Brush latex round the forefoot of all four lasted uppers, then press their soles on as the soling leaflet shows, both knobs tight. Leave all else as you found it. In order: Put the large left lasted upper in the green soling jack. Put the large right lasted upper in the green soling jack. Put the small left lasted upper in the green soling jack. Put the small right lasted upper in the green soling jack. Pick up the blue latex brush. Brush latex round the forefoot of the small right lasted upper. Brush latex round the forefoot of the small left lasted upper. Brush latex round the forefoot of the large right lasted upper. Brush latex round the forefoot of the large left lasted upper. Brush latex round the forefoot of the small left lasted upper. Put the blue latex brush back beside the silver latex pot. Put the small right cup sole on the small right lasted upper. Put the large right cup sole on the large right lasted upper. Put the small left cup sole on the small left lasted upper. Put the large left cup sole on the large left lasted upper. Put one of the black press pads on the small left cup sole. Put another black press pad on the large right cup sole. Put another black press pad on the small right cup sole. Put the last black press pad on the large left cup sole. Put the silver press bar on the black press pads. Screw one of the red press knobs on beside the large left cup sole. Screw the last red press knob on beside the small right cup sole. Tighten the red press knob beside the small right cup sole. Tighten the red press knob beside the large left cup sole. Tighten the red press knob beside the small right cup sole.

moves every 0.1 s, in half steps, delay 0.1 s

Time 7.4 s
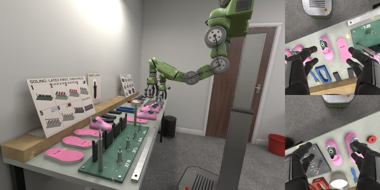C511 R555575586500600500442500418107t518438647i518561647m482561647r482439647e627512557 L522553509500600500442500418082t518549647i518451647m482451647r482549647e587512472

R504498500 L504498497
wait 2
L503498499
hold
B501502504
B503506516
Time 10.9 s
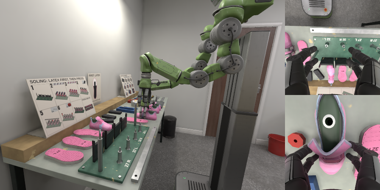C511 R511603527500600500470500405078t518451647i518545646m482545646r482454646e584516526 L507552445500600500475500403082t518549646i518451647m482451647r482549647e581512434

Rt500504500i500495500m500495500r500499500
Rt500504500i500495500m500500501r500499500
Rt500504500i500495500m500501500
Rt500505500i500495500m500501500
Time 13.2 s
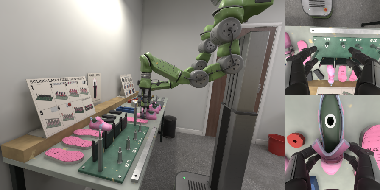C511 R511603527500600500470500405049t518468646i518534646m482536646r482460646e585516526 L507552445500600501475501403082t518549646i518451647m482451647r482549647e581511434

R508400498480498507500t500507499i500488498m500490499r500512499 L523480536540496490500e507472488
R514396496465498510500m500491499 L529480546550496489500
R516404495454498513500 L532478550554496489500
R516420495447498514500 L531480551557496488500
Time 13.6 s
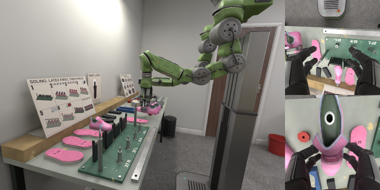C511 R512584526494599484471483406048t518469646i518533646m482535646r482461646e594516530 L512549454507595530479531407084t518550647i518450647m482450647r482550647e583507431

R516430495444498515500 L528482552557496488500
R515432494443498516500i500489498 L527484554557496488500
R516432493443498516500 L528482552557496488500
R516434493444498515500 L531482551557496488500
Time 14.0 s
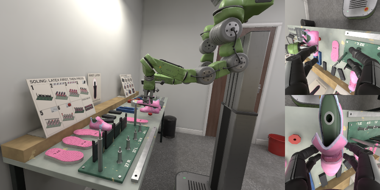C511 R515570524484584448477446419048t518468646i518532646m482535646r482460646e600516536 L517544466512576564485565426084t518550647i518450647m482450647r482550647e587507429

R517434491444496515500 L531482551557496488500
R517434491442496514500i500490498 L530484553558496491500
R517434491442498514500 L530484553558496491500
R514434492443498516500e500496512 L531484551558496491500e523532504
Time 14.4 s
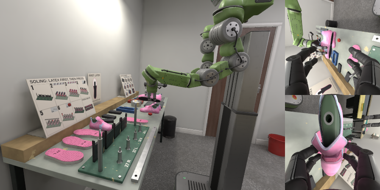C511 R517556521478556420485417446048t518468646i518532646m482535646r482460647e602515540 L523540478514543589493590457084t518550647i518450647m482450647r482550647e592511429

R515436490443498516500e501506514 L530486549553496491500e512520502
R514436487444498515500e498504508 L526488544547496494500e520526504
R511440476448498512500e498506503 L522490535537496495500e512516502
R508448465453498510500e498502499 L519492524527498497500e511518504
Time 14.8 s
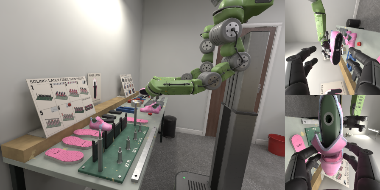C511 R520542518475519405496402481048t518468646i518532646m482535646r482460647e603516541 L528536488513509599499600491084t518550647i518450647m482450647r482550647e596516430

R500466454468498508500 L510494510
R495484451 L505498503505500498500
R493494467
R498496487
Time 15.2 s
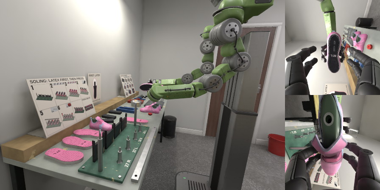C511 R519536509475500403500400500048t518468646i518532646m482535646r482460647e603517539 L530535490513500599500600500084t518550647i518450647m482450647r482550647e597517430

hold
hold
hold
hold
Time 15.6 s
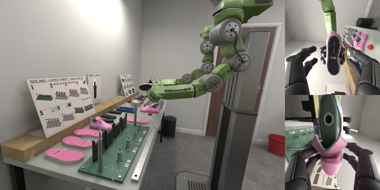C511 R519536509475501403500400500048t518468646i518532646m482535646r482460647e603517539 L530535490513500599500600500084t518550647i518450647m482450647r482550647e597517430

R504498497 L503502499
L503504499
hold
hold
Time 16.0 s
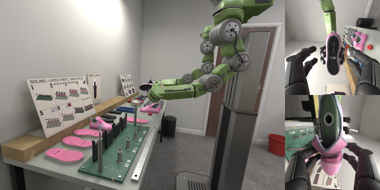C511 R519536509475501403500400499048t518468646i518532646m482535646r482460647e603517539 L530536490513500599500600500084t518550647i518450647m482450647r482550647e597517430

hold
L508500518t500495500i500503500m500503500r500497500
R503498499 L514502540t500494500i500505500m500505500r500495500
L519502552498500499500
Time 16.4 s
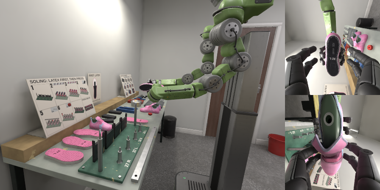C511 R519536508475501403500400499048t518468646i518532646m482535646r482460647e603517539 L531536494513500599501600500078t518546647i518452647m482452647r482548647e598517431

L518500554t500498500i500505500m500505500r500495500
L516500545i500505500m500505500r500495500
L511502534i500505500m500505500r500495500
L506500517500498500500t500497500i500505500m500505500r500495500
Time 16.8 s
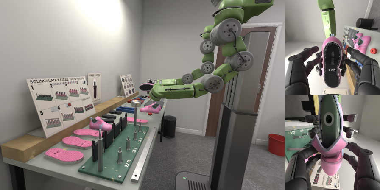C511 R519536509475501403500400499048t518468646i518532646m482535646r482460647e603517539 L534537504513501599501600499071t518545647i518457647m482457647r482543647e600518431

Lt500495500i500505500m500505500r500495500
Lt500495500i500505500m500505500r500495500
Lt500495500i500505500m500505500r500495500
Lt500495500i500505500m500505500r500495500
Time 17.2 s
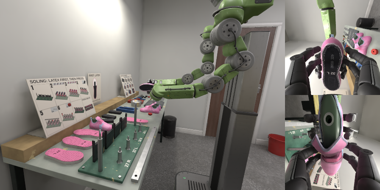C511 R519536509475501403500400499048t518468646i518532646m482535646r482460647e603517539 L534537504513501599501600499060t518539647i518463647m482463647r482537647e600518431

Lt500495500i500505500m500505500r500495500
Lt500495500i500505500m500505500r500495500
Lt500495500i500505500m500501500r500495500
Lt500495500i500505500r500495500
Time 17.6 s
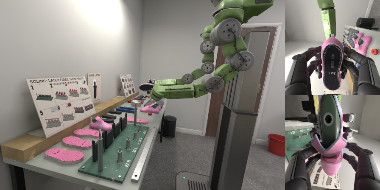C511 R519536509475501403500400499048t518468646i518532646m482535646r482460647e603517539 L534537504512501599501600499048t518533647i518469647m482466647r482532647e600518431

Lt500495500i500505500m500499500r500495500
Lt500495500i500506500r500494500
Lt500495500i500501500r500494500
Lt500499499i500503499m500502499r500498499
Lt500495498i500510497m500509498r500492497
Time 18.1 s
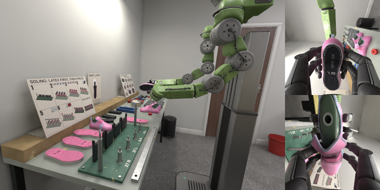C511 R519536509475501403500400499048t518468646i518532646m482535646r482460647e603517539 L534537504512501599501600499041t518527647i518470647m482465647r482527647e600518431

R503500499t500506499i500493499m500494499r500510498 Lt500491498i500518495m500516497r500486496
R503498499t500502500i500498500m500498500r500503500 Lt500489497i500520494m500518496r500483495
R503496499t500499500i500501500m500501500r500499500 L503496499t500489497i500518495m500516497r500483495
R503494499t500499500i500502500m500502500r500498500 L503494499m500514497r500483495
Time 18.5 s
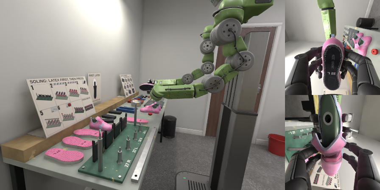C511 R519536509475501403500400499048t518467646i518531646m482534646r482460647e603517539 L534537504513501599501600499036t518526646i518474646m482469646r482526646e600518431

R503494499t500498500i500503500m500503500r500498500 L503494499i500515496
R503494499t500498500i500504500m500504500r500497500 L501494498
R503494499t500493500i500508500m500506500r500494500 L501492498
Rt500486500i500513501m500511501r500490500 L503492499499500502500
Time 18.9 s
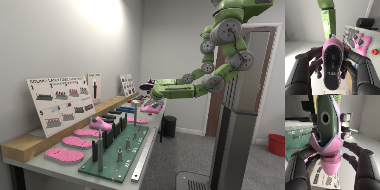C511 R519535509475501403500400499054t518464646i518534646m482537646r482457647e603517538 L534536504513501599501600499036t519526646i518474646m482470646r482526646e600518431

R504496505t500483500i500517501m500515501r500486500 L503494499
R511496534t500483500i500518500m500518500r500483500 L503496499
R519498565t500486500i500516500m500515500r500485500 L499496497499500502500
R524504596504500500500r500492500 L484496487487500502500
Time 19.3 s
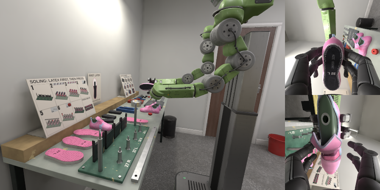C511 R520534513475501403500400499093t518445647i518554647m482555647r482440647e603516541 L534535504513501599501600498036t519527646i518474646m482470646r482526646e600517431

R526512610515498497500r500499500 L467496473474502506500
R517528601534498492500r500503500 L453494458460502510500
R505544581553498486500 L447492448450502511500
R498552565566498484500 L453492440448502512500
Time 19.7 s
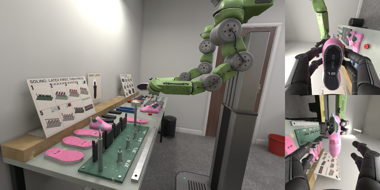C511 R524539534476517404496401484106t518439647i518561647m482561647r482437647e600512549 L526536498513523597497597478036t519527646i518474646m482470646r482526646e594514431

R496552560569498483500 L464494437445502513500
R497552558569498483500 L472494439444504515500
R497554558569498483500 L471492441444504515500
R495554559568498485500 L468494443446502516500
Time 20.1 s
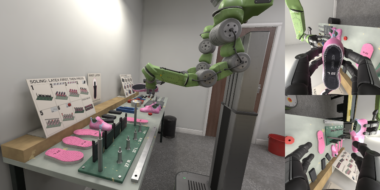C511 R523552547482560422486420441107t518438647i518561647m482561647r482438647e597511550 L518536485512558580489581443036t519527646i518475646m482470646r482526646e587508431

R495556559568500485500 L465496444446502516500
R494558556568500485500 L462496445444504515500
R496558553568500485500 L459496445446504516500
R497556551565498486500 L458498444445502517500
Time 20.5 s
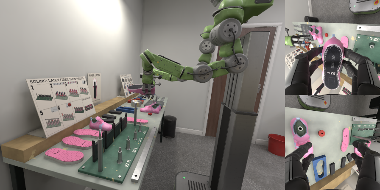C511 R522565560491590458480457412107t518438647i518561647m482561647r482438647e594514547 L510537473506585552481552417036t519526646i518475646m482470646r482525646e580502433

R497550546560498487500 L460510444445502517500
R498540536549500491500 L463532447447502516500
R500528525535500494500 L466562454455504516500
R502516513520500497500 L474594465465502513500
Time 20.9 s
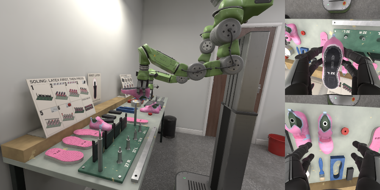C511 R521574570499600494478494403107t518438647i518561647m482561647r482438647e592517543 L501542461497598518476516404036t519526646i518474646m482469646r482525646e576505437

L484616475476502510500
L495616488487502507500
L503602495
L504578500
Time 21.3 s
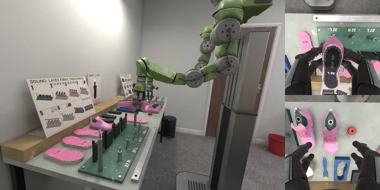C511 R521576572500600500478500402107t518438647i518561647m482561647r482438647e592518542 L497564456493600503474501403035t519526646i518474646m482469646r482525646e577515437

L504560500
L503534502
hold
hold
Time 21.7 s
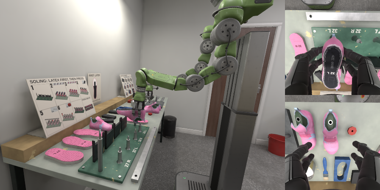C511 R521576571500600500478500402107t518438647i518561647m482561647r482438647e592518542 L498575456492600503474501403035t519526646i518474646m482469646r482525646e578518437

hold
R503524502500502500500t500503500i500498500m500499500r500502500 L503502499500496500500
R504550505500506500500t500505500i500496500m500496500r500504500 L503506499501494498500
R505574507500508500500t500505500 L500510500502496497500
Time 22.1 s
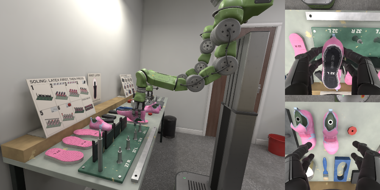C511 R521579572500600499477499403104t518440647i518560647m482561647r482439647e592519542 L498576456492600503476501403035t519526646i518474646m482469646r482525646e578518437

R503582506502506501500i500496500m500496500r500504500 L500512500502496497500
R503584504502504501500t500502500i500496500m500496500r500504500
R503574499i500496500m500496500r500504500
R503558499t500502500i500496500m500496500r500504500
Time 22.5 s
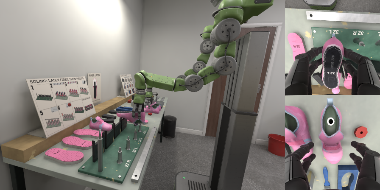C511 R521596573501600499473500404095t518444647i518555647m482556647r482444647e591520543 L498578456495600503478502402035t519526646i518474646m482469646r482525646e576518437

R504542497t500503500i500496500m500496500r500504500
R503522499t500503500i500496500m500496500r500504500
Rt500503500i500496500m500496500r500504500
Rt500503500i500496500m500496500r500504500
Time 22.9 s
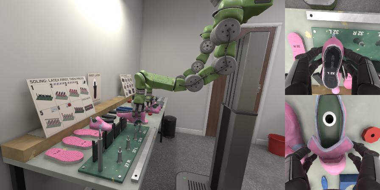C511 R521604573501600500473500404088t518447647i518551647m482551647r482448647e590521544 L498578456495600503478502403035t519526646i518474646m482469646r482525646e577518437

Rt500503500i500496500m500496500r500504500
Rt500503500i500496500m500496500r500504500
Rt500504500i500496500m500496500r500505500 Lt500492498i500511498m500511497r500488496
Rt500504500i500495500m500495500r500505500 L503498499t500494499i500508499m500508498r500490497
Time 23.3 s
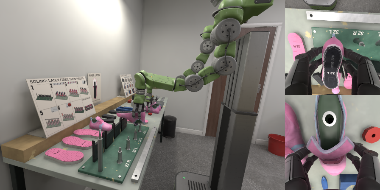C511 R521604573500600500473500404080t518451647i518546647m482547647r482453647e590521544 L498578456495600503478502403035t519526646i518474646m482469646r482525646e576518437

Rt500504500i500495500r500505500 Lt500496499i500506499m500507499r500492498
Rt500503500i500495500m500501500r500499500 L501498498i500506499m500506499r500494498
Rt500503500i500495500m500501500r500499500 L502498497t500497499i500505499m500505499r500495498
Rt500505500i500495500 Li500505499
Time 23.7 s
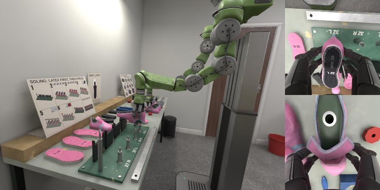C511 R521604573500600500473500404070t518455647i518541647m482546647r482454647e590521544 L498578456495600503478502403037t519527646i518473647m482468647r482526647e576518437

Rt500505500i500495500 Lt500497500i500505499m500505499r500495499
Rt500505500i500495500 L503498499t500498500i500505499
Rt500499500i500495500 L504498500i500505499m500505499r500495499
Rt500499500i500495500 Li500504499m500504499
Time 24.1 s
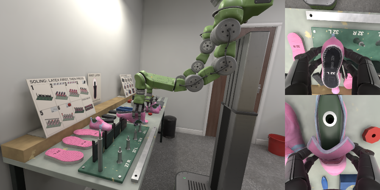C511 R521604573500600500473500404061t518459647i518536647m482546647r482453647e590521544 L498578456495600503478502403039t519528647i518472647m482467647r482527647e577518437

Rt500504500i500495499m500495500r500505500 L504500500
Rt500510499i500490498m500488499r500512499 Lr500495498
Rt500515498i500484496m500482498r500518498
Ri500484496r500517498 L505500498
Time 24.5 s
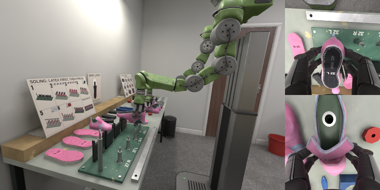C511 R521604573500600500473500404058t518460647i518533647m482544647r482456647e590521544 L498579456494600503478502403040t519528647i518472647m482466647r482527647e577518437

L505500496
L506500497
Ri500485497r500513499 L506502497501500503500
L508504498502500505500
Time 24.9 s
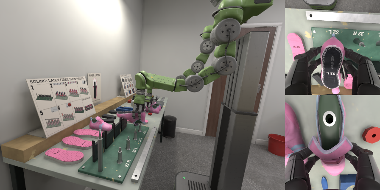C511 R521604573500600500473500404052t518463646i518531646m482540646r482459646e590521544 L498579456494600504478502403040t519528647i518471647m482466647r482527646e578518437

L509506496502502505500
L509508496502502508500
L509508496501500510500
L509508496503500511500
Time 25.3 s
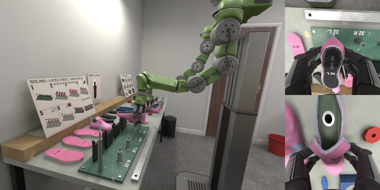C511 R521604573500600500473500404049t518464646i518529646m482539646r482461646e590521543 L499580456489599505477502403040t519528647i518471647m482466647r482527646e582520436

L508508498503500511500
L509510496501500510500
L508508498501500507500
L505506498502500505500
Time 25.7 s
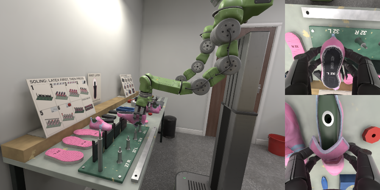C511 R521604573500600500473500404048t518465646i518529646m482538646r482462646e590521544 L499582456482598506477502403040t519528647i518471647m482466647r482528646e586522435

L505504498
hold
hold
hold
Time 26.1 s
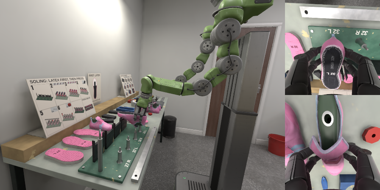C511 R521604573500600500473500404047t518465646i518528646m482537646r482462646e590521544 L500583456481598507477503403041t519528647i518471647m482466647r482528646e587523435

R503502499 L503496499
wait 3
R503466499 L503500499t500498500i500504500m500504500r500496500
R503428499 Lt500499500i500501500m500501500r500499500
R499386497499500502500 L503498499t500501500i500499500m500499500r500501500
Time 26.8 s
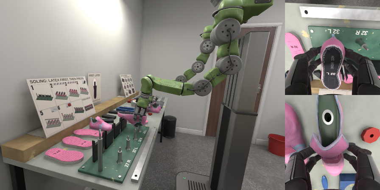C511 R521598573500600500473500404048t518465646i518528646m482537646r482462646e592521543 L500583456481598507477502403041t519528647i518471647m482466647r482528647e587523435

R502368492495500502500 Lt500501500i500498500m500498500r500501500
R500372475479500504500i500490497m500491499 Lt500502500i500498500m500498500r500502500
R502394455461500508500i500489497m500493499 L503494499t500502500i500497500m500497500r500502500
R503420442450498511500 L503468499t500508500i500494500m500494500r500507500
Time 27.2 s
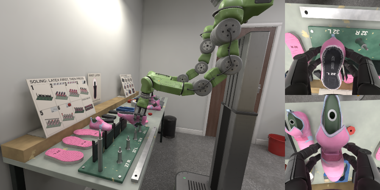C511 R522574568496599487474486405046t518466646i518528646m482535646r482463646e594517543 L500583456481598507477503403046t519531647i518469647m482463647r482531647e587523435

R502436439445498513500 L502436501t500512500i500489500m500489500r500512500
R502446435442498514500 L502400501t500517499i500484499m500485500r500519499
R503448433441500515500 L505380503504500497500t500515499i500484499m500487500r500516500
R503450433441500515500 L517388511520500493500t500508500i500490500m500493500r500509500
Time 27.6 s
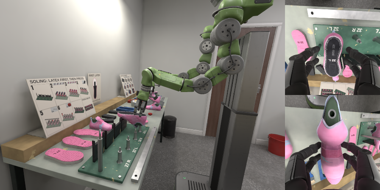C511 R521563554486586451478450417046t518466646i518528646m482536646r482462646e597514546 L500565456481598508477503403079t519548646i518453647m482449647r482548647e587518435

R501448432442498514500i500490498 L526412524537502486500i500496500m500499500
R502450430442498514500r500510499 L534442533551504483500m500503500
R501450432441500515500 L534462537557504479500
R502452430441500515500 L538474539560504478500
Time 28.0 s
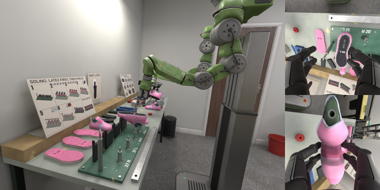C511 R521553539479559422485419443046t518465646i518528646m482535646r482462646e600513546 L506551464491592538478536409085t519551647i518449647m482449647r482550647e587513432

R499450431443498516500 L538476539559502480500
R500450429444498515500 L538478539561502481500
R500452429444498515500 L538478539561502481500
R499456424448500512500 L539478540561504481500
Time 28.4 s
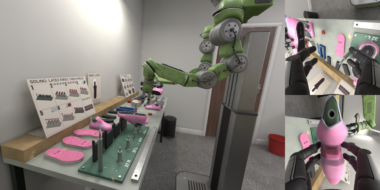C511 R521542524476523406495403478047t518465646i518528646m482535646r482462647e601515544 L514546473502569572484572432085t519551647i518449647m482450647r482550647e589512430

R496462420455500511500 L541478541562504484500
R493476425471500507500 L543480542562502484500
R492488441486500504500 L546480541562502484500
R493494467 L547480542559502485500
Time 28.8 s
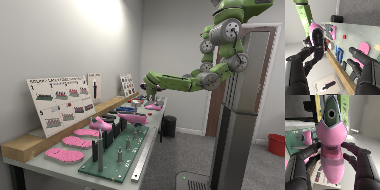C511 R519537510476500403500400500047t518465646i518528646m482535646r482462647e603518539 L522541482510533594492594468085t519551647i518449647m482450647r482550647e593515429

R500496488 L544482540553502486500
L537488532540502490500
L524490523529502493500
L515496511516502495500
